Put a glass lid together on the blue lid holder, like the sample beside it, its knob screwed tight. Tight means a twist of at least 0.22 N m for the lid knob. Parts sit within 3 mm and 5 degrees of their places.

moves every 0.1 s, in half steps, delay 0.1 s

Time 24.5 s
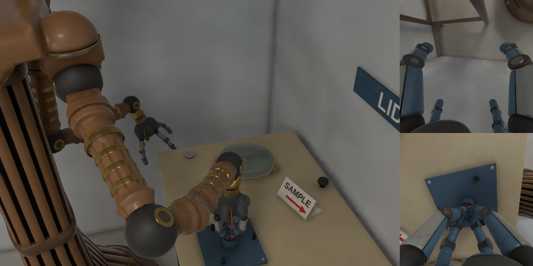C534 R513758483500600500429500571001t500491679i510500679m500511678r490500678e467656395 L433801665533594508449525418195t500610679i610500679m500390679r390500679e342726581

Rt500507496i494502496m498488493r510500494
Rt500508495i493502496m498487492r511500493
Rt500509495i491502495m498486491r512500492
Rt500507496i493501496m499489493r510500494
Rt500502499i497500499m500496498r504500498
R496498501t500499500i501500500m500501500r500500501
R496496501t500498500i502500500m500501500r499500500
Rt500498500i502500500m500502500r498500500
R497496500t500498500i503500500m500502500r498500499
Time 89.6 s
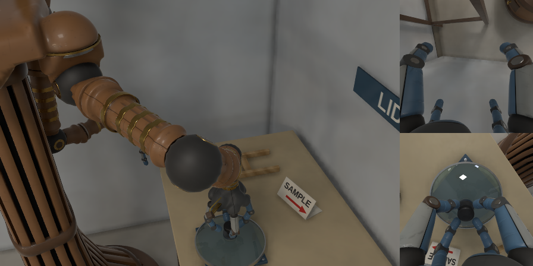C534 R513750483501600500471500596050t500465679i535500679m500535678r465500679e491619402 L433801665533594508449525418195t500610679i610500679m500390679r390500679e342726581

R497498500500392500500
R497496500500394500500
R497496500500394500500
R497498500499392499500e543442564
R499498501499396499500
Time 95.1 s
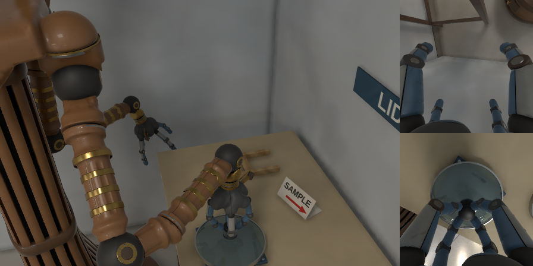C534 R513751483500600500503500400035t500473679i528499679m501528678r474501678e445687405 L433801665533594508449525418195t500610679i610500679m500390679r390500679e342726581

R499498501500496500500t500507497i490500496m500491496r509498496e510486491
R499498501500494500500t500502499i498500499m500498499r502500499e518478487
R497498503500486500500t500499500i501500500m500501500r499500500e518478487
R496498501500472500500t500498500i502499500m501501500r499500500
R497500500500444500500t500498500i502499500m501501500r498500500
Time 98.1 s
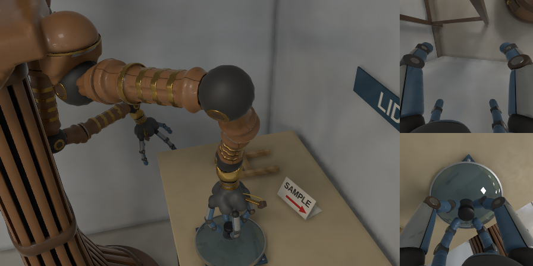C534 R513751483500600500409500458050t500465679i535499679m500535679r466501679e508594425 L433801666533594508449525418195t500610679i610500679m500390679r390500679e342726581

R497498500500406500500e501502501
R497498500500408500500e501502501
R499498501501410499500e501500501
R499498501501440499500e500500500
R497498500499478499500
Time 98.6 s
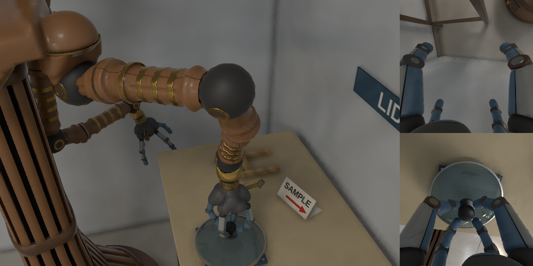C534 R513751483500600500468501405050t500465679i535499679m500535679r466501679e508594425 L433801665533594508449525418195t500610679i610500679m500390679r390500679e342726581

hold
R499498501500500500500
hold
hold
R496498501500502500500t500503500i498501500m500499500r502499500e495510488
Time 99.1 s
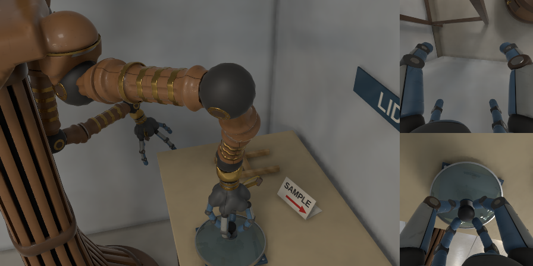C534 R513751483500600500470500405050t500465679i535499679m500535679r466501679e508594425 L433801665533594508449525418195t500610679i610500679m500390679r390500679e342726581

R496498501500506500500t500506500i494501500m500495500r505499500e491518481
R497498500500510500500e490520480
R497498500500514500500t500506500i494500500m500495500r505500500e486522472
R497498500500522500500i494500500m500495500r505500500
R497498500500534500500t500501499i499500499m500495500r505500500
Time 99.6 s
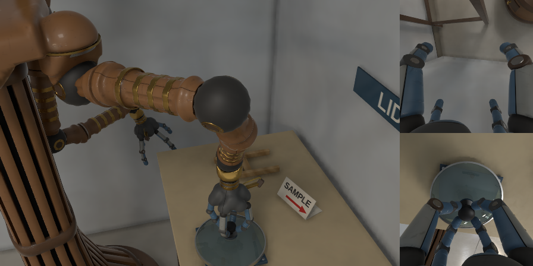C534 R513750483500600500458500409038t500472680i529500680m500529679r471500679e504598419 L433801665533594508449525418195t500610679i610500679m500390679r390500679e342726581

R497500500500550500500t500500499m500498500r501500500e491516484
R497500500500568500500t500506497i492500496m500495497r506500497
R499500501499586499500t500511496i486500495m499490495r510500495
R497500503499600499500t500513494i483500492m499486492r515499492
R496498501501606499500t500512495i484500493m499486493
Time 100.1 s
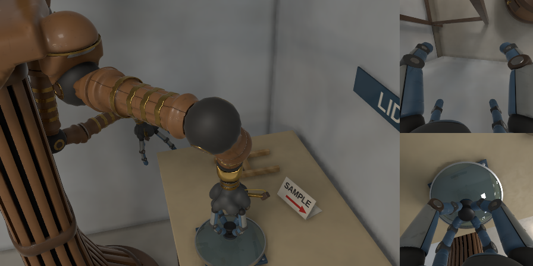C534 R513751483500600500413500450036t500473679i527500679m500528679r472501679e500605412 L433801665533594508449525418195t500610679i610500679m500390679r390500679e342726581

R496498501501608499500
R496498501500608500500
R497498503500608500500r515498493
R497498503500606500500
R497498503500604500500
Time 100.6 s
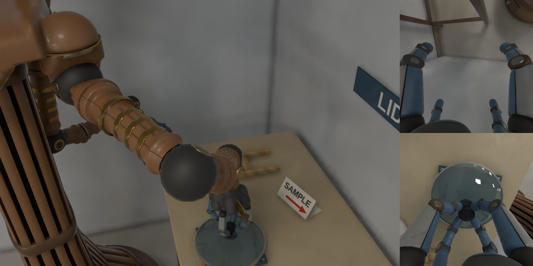C534 R513751483500600500419500559035t500473679i527500679m500528678r473501679e485626398 L433801665533594508449525418195t500610679i610500679m500390679r390500679e342726581

R497498503500602500500
R497500503500602500500e460562483
R497500503500604500500
R497498503500606500500
R497498503501606499500
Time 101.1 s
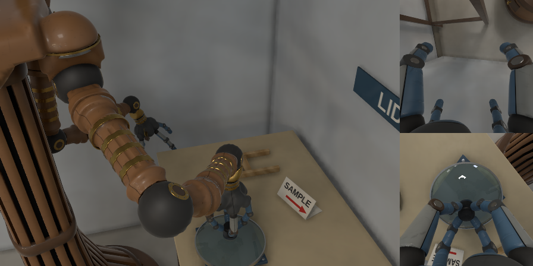C534 R513751483500600500507500600035t500473679i527500679m500528678r473500679e473645394 L433801665533594508449525418195t500610679i610500679m500390679r390500679e342726581

R497500503501608499500
R497500503500608500500
R498498504500606500500
R500500503500608500500
R499500501499608499500
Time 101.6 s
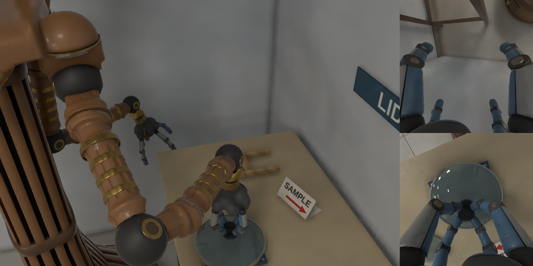C534 R513751483500600500585500553035t500473679i527500679m500528678r473500679e461662394 L433801665533594508449525418195t500610679i610500679m500390679r390500679e342726581

R499500501499608499500e451576526
R500500503500606497500
R500500503500602500500
R499498501500598500500e466554531
R499500501499594499500e487522512
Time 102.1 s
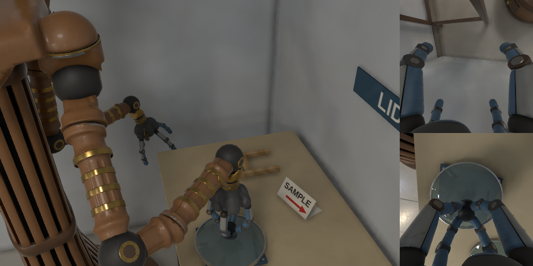C534 R513751483499600500585501448035t500473679i527500679m500528678r473500679e445686404 L433801665533594508449525418195t500610679i610500679m500390679r390500679e342726581

R497500503499592499500e500504503
R499498501499594499500e503500500
R499498501500594500500t500511495i486499493m500486493r515497492e503498500
R499498501501588499500e500498500
R499500501501556499500e500498500
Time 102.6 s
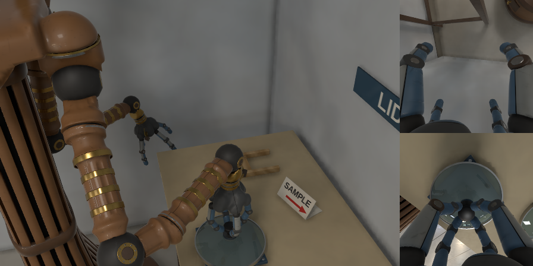C534 R513751483500600500513500401035t500473679i527500679m499528678r473500678e445687404 L433801665533594508449525418195t500610679i610500679m500390679r390500679e342726581

R497498503500520500500
hold
hold
Rt500509496i489499495m500489495r512498494e509488492
R497498500500494500500t500503498i496500498m500496498r505499498e515478486
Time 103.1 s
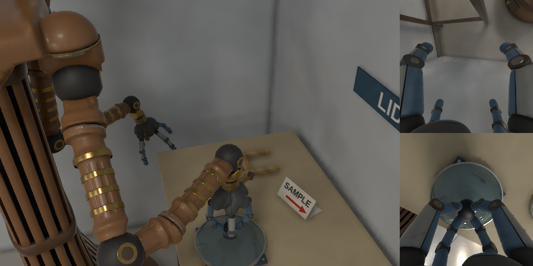C534 R513751483500600500504500400035t500473679i527500679m499528678r472500678e446686404 L433801665533594508449525418195t500610679i610500679m500390679r390500679e342726581

R497498500500484500500t500499500i501500500m500501500r499500500e516478488
R499498501500472500500t500499500i501500500r499500500
R497500503500444500500t500498500i502500500m501502500r498500500
R497500500500418500500t500498500i502499500m501502500r498500500e541438471
R497498500500402500500t500494500i505499500m501505500r495500500
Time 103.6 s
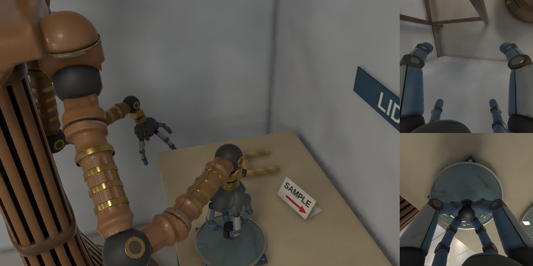C534 R513751483500600500545500411041t500471679i529501679m499531679r470500679e453675399 L433801665533594508449525418195t500610679i610500679m500390679r390500679e342726581

R497498500500394500500t500494500i506499500m501506500r494500500e554418473
R497496500501392499500m500503500r497500500
R497496500501394501500
R497498500501394501500i501500500e553422492
R497498500500392500500
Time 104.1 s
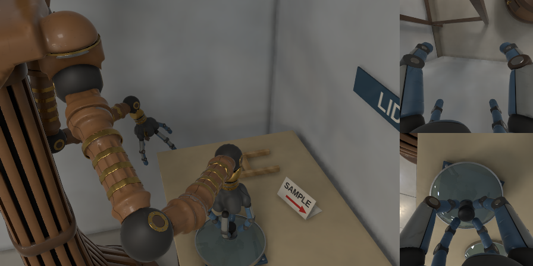C534 R513751483500600500599500483051t500465679i535500679m500535679r465500679e464658394 L433801665533594508449525418195t500610679i610500679m500390679r390500679e342726581

R497496500500392500500
R497496500501394501500e549422506
R497498500500394500500
R497498500500392500500r499500500
R497496500500394500500
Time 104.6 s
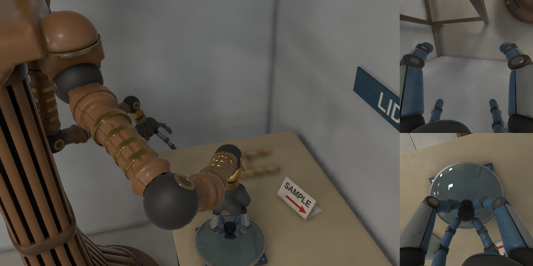C534 R513751483501600500564500577050t500465679i535500679m500535679r466500679e479636395 L433801665533594508449525418195t500610679i610500679m500390679r390500679e342726581

R497496500500396500500
R499498501500396500500e548432532
R499498501500394500500
R497496500500394500500
R497496500500394500500
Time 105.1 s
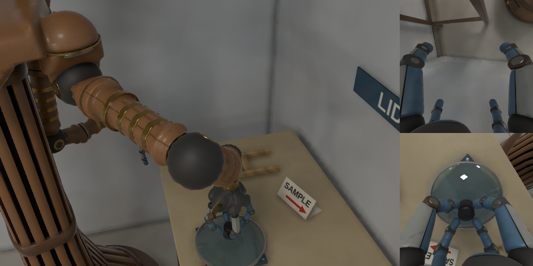C534 R513751483501600500457500590050t500465679i535500679m500535679r465500679e494615405 L433801665533594508449525418195t500610679i610500679m500390679r390500679e342726581

R497498500499392501500
R497498500499392501500
R497496500500394500500e540438555
R497496500500394500500
R497498500500398500500
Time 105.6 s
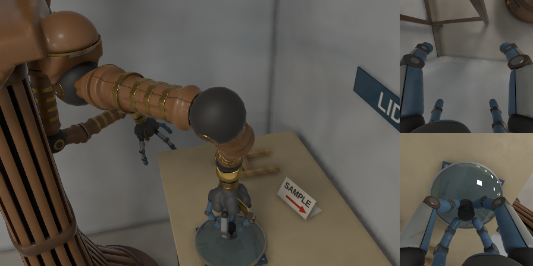C534 R513751483500600500400500508050t500465679i535500679m500535679r465500679e505598420 L433801665533594508449525418195t500610679i610500679m500390679r390500679e342726581

R497498500500404500500e524468543
R497496500500406500500e509488519
R497498500500406500500e504500507
R497498500500408500500e501502501
R497498500500408500500e501502501
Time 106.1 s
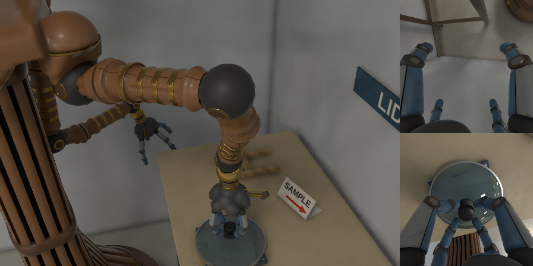C534 R513751483500600500433500426050t500465679i535500679m500535679r465500679e508594425 L433801665533594508449525418195t500610679i610500679m500390679r390500679e342726581

R499498501500414500500e501502501
R499498501499446499500
hold
hold
hold
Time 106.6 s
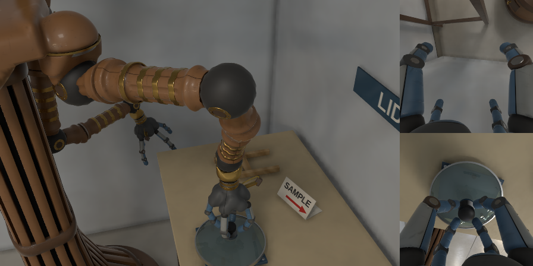C534 R513751483500600499470500405050t500465679i535500679m500535679r465500679e508594426 L433801665533594508449525418195t500610679i610500679m500390679r390500679e342726581

Rt500506500i495500500m500496500r505500500e495510488
R497498500500504500500e488518475
R497498500500510500500t500506500i495500500m500496500e487520474
R499498501501514499500t500506500i494500500m500495500r505500500e487522477
R499498501500522500500t500501499i495500500r505500500
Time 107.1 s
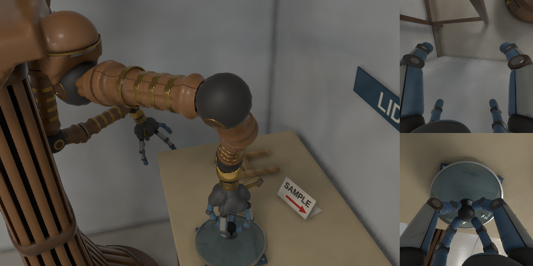C534 R513751483500600500463500407040t500471680i530500679m500530679r470500679e505598420 L433801665533594508449525418195t500610679i610500679m500390679r390500679e342726581

R497498500500534500500i494500500m500495500r505500500
R497500500500552500500t500503499i498500499m500499500r501500500e489520483
R496500501500568500500t500507498i493501496m500494497r506500496
R496500501500586500500t500511496i487502493m499489494r512500494
R496500501500602500500t500512495i484501492m499485492r516499492
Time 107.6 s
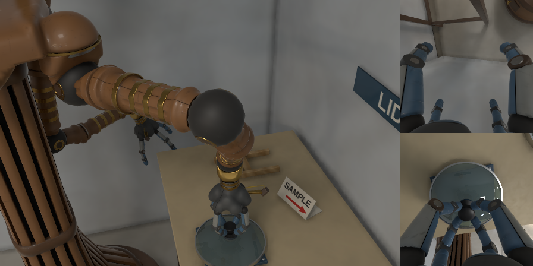C534 R513751483500600500419500442036t500473679i528499679m500528679r472501679e500605412 L433801665533594508449525418195t500610679i610500679m500390679r390500679e342726581

R496498501500608500500
R496498501500608500500r514498493
R496498501499608499500i485501493
R497498503499608499500
R497500503500608500500
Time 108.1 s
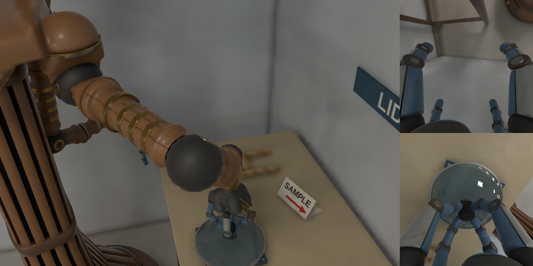C534 R513751483500600500409500541035t500474679i527500679m500528678r473500678e488622400 L433801665533594508449525418195t500610679i610500679m500390679r390500679e342726581

R497498503501608499500
R497498503501608499500
R497500503500608500500
R497500503500606500500
R497500503500606500500
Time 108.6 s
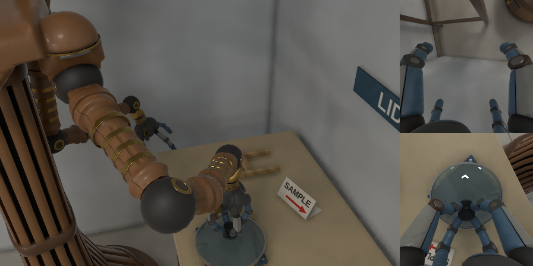C534 R513751483500600500490500599035t500474679i527500679m500528678r473500678e475642394 L433801665533594508449525418195t500610679i610500679m500390679r390500679e342726581

R498498504500608500500
R498498504501608499500
R497500503501608499500e450572505
R497500503500608500500
R500500503500608500500
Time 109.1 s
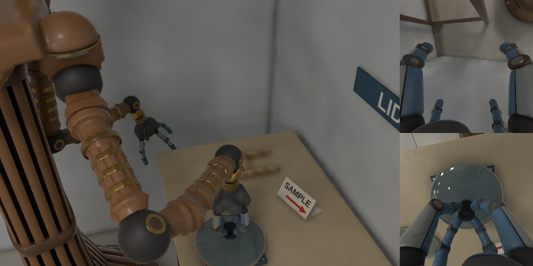C534 R513751483500600500581500558035t500474679i527500679m500528678r473500678e461663395 L433801665533594508449525418195t500610679i610500679m500390679r390500679e342726581

R500500503501608499500
R499498501499608499500
R500498503499606499500
R500500503500602500500i485503493m498486494r514497494e453572538
R499500501501596499500e471544527
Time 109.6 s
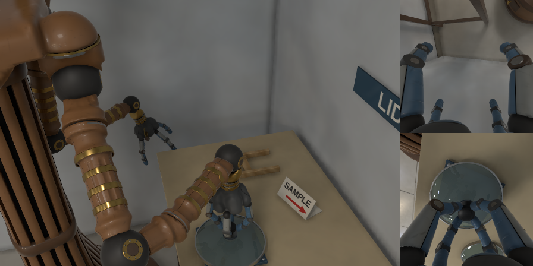C534 R513751483499600500592501461035t500473679i527499679m501528678r473500678e446685403 L433801665533594508449525418195t500610679i610500679m500390679r390500679e342726581

R499500501499594499500e490516509
R499500501499594499500e503502503
R500500503499596499500m496485493e503500500
R499500501500596500500e501500501
R499500501501586499500i485507493m493485493r514492493e499500501
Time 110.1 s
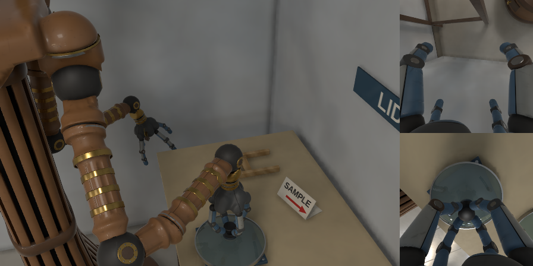C534 R513751483500600500526500403034t500474679i526496679m505528678r473505678e445687404 L433801665533594508449525418195t500610679i610500679m500390679r390500679e342726581

R499500501501552499500i486510493m490486493r514488493
hold
Ri487513494m487486493r515488493
hold
R497498500499500499500t500507497i491507496m493489495r511496495e507490493
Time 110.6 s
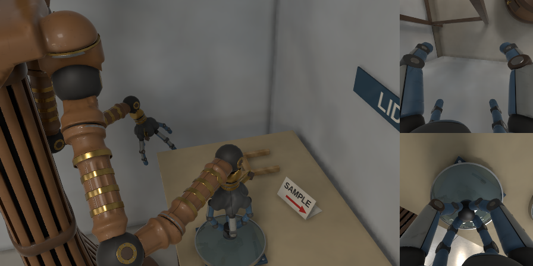C534 R513751483500600500505500400034t500474679i526500679m505528678r472501679e445687405 L433801665533594508449525418195t500610679i610500679m500390679r390500679e342726581

R497498500500488500500t500502499i497498499m498497499r503499499e525466480
R497498500500476500500t500499500i500496500m501501500r500501500e538444468
R496496501500474500500i501496500m501502500r499501500e544436468
R496496501500476500500t500499500i502496500m500502500r498501500e541438473
R497496500500486500500t500498499i502497499m500502499r498501499e529452481
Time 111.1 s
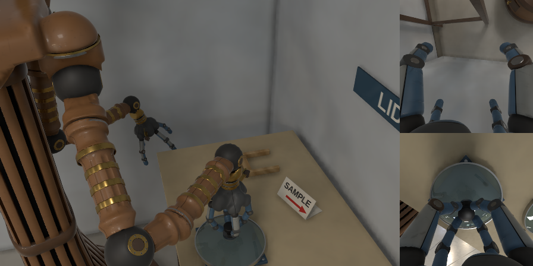C534 R513751483500600499524499403038t500472679i528497679m505530679r470501679e455673398 L433801665533594508449525418195t500610679i610500679m500390679r390500679e342726581

R497490500t500493499i507499499m499506500r494500499e520464487
R497474500t500487500i512502500m497512501r489499500e522460485
R496456498t500484500i516503500m496516501r485499500e518460484
R498434491499496496500t500483500i518503500m497518500r482499500e506460480
R498418477495494488500t500483500i519502500m498519500r481499500e494454473
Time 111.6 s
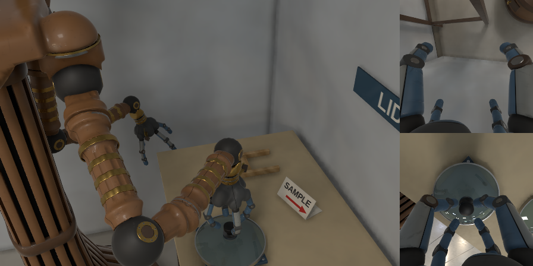C534 R513741482502600499527499404071t500455679i543499678m501545679r455501679e459662393 L433801665533594508449525418195t500610679i610500679m500390679r390500679e342726581

R498420453491490481500t500482500i519501500m499520500r481499500e473444462
R498432436490488477500t500486500i516501500m499515500r486500500e454440456
R498456436491490481500m499508500e455440460
R500478443492492486500i505500500e479412465
R501486448492492486500e497382470
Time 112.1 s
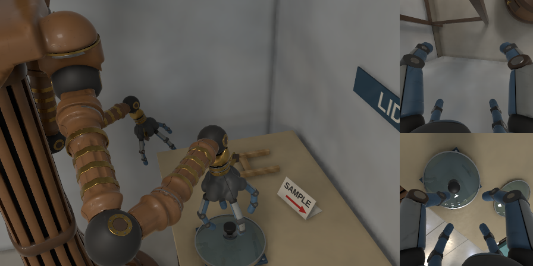C534 R514726467520598492534485407109t500436679i564500678m500564679r436500679e450643382 L433801665533594508449526418195t500610679i610500679m500390679r390500679e342726581

R501488448492492486500e502368476
R498490442492492486500e503362486
R497492435492492486500e496370493
R498494439492494488500e494394497
R498496448496496493500e497418506
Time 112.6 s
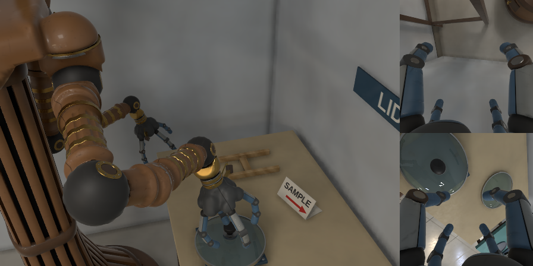C534 R515724450534593486538473412109t500436679i564500678m500564679r436500679e450609379 L433801665533594508449525418195t500610679i610500679m500390679r390500679e342726581

R499498466e496448504
R498498486499500499500e499480501
hold
hold
hold
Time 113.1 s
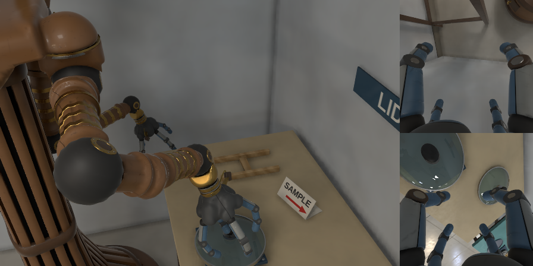C534 R515724446535592485538472412109t500436679i564500678m500564679r436500679e449602379 L433801665533594508449525418195t500610679i610500679m500390679r390500679e342726581

hold
hold
R499500501
hold
hold
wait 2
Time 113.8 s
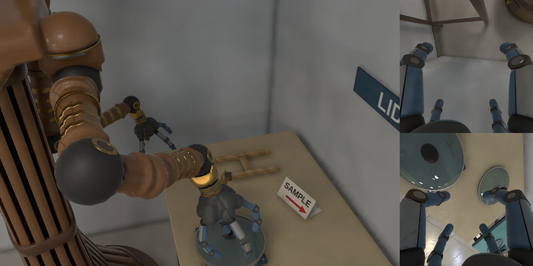C534 R515725446535592485538472412109t500436679i564500678m500564679r436500679e450602379 L433801665533594508449525418195t500610679i610500679m500390679r390500679e342726581

hold
hold
hold
hold
hold
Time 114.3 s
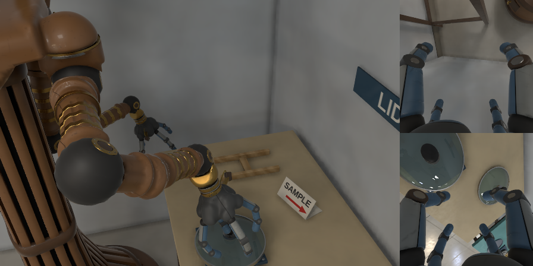C534 R515725446535592485538472412109t500436679i564500678m500564679r436500679e450602379 L433801665533594508449525418195t500610679i610500679m500390679r390500679e342726581

done
